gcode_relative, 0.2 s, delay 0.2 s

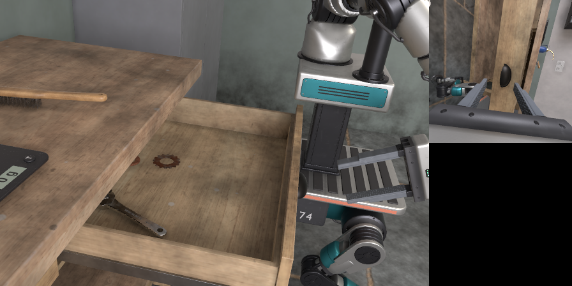R -48 426 791, 91 0 -41, 41 0 91, 76. Camera 108 1227 1257, 15 -87 -47, -97 -21 8

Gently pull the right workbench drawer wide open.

M2
